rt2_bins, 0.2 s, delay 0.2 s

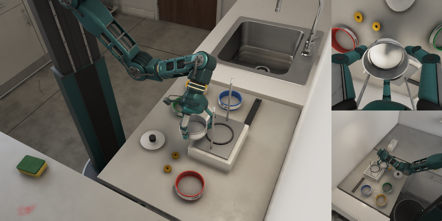R 542 108 135, 3 -4 -100, -27 96 -4, 97, tips 0 -59 153, 48 28 153, -48 28 153. Base. Camera 1045 -403 932, -56 43 -71, 66 75 -7

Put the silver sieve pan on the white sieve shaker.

0 142 151 128 128 130 156 114 128 128 128 128 128 128 127 127 128 128 128 128
